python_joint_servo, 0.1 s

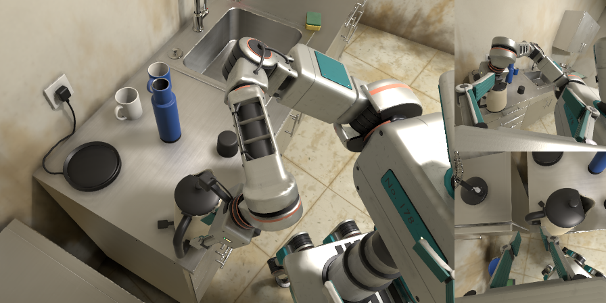R joints 117 18 -90 100 -138 132 68, 543 -103 270, 40 -24 -89, -59 -80 -5, 46. L joints 69 39 -10 134 -92 79 -6, 328 86 488, 10 -99 -14, -99 -11 5, 144. Torso joints 306. Camera 581 158 990, -17 -52 -84, -96 27 2
right.servo_j([2.034, 0.310, -1.563, 1.747, -2.413, 2.302, 1.188])
right.gripper.move(0.046)
left.servo_j([1.205, 0.677, -0.182, 2.335, -1.604, 1.379, -0.102])
left.gripper.move(0.144)
torso.move(0.306)

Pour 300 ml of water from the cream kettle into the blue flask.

right.servo_j([1.959, 0.291, -1.582, 1.722, -2.436, 2.263, 1.226])
left.servo_j([1.206, 0.677, -0.182, 2.336, -1.605, 1.378, -0.101])
